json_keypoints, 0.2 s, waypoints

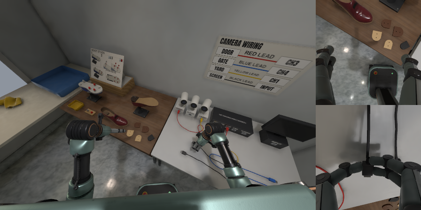R 385 -285 45, 0 15 -99, -76 64 10, 12, tips 0 -18 129, 12 9 129, -12 14 130. L 421 250 235, 42 0 -91, 0 -100 0, 126, tips 0 75 145, 12 -74 147, -12 -74 147. Base. Camera 130 -4 786, 65 -4 -76, -6 -100 0
{"right": {"points": [384.6, -303.2, 163.3, 397.0, -295.2, 43.1, 372.4, -274.5, 46.3], "thumb": [0.0, -17.7, 129.2], "index": [11.5, 9.2, 128.9], "middle": [-11.5, 14.2, 130.2]}, "left": {"points": [370.5, 250.0, 343.7, 421.0, 176.6, 235.0, 421.2, 322.7, 234.7], "thumb": [0.0, 75.1, 145.4], "index": [11.5, -74.0, 146.6], "middle": [-11.5, -74.0, 146.6]}, "base": [0.0, 0.0, 0.000]}

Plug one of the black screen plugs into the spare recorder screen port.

{"right": {"points": [382.6, -363.1, 175.4, 392.9, -354.3, 55.7, 380.5, -338.4, 57.6], "thumb": [0.0, -3.8, 120.7], "index": [11.5, 1.2, 124.2], "middle": [-11.5, 1.5, 123.9]}, "left": {"points": [370.5, 248.8, 343.8, 421.1, 175.5, 235.2, 421.2, 321.6, 234.9], "index": [11.5, -74.1, 146.5], "middle": [-11.5, -74.1, 146.5]}, "base": [0.2, -0.2, 0.000]}
